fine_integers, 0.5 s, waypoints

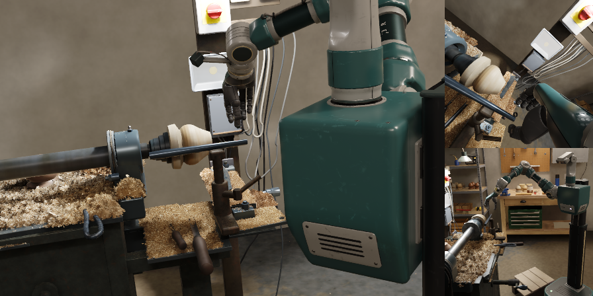R 545 -408 1118, -1 1 -100, 69 -72 -1, 43, tips 15 17 124, 21 76 125, 4 76 125, -12 77 122, -27 79 109. Camera -281 764 1459, 57 -77 -27, -81 -57 -9
54517,-40784,111817,-29092,-11653,80,4343,1463,1738,12415,2098,7551,12517,407,7610,12537,-1243,7694,12176,-2738,7909,10911

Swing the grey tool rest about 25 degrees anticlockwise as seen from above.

55181,-40848,107118,-29087,-11657,92,1367,1469,3332,12422,2097,6203,12521,408,6156,12542,-1243,6237,12179,-2745,6436,10914
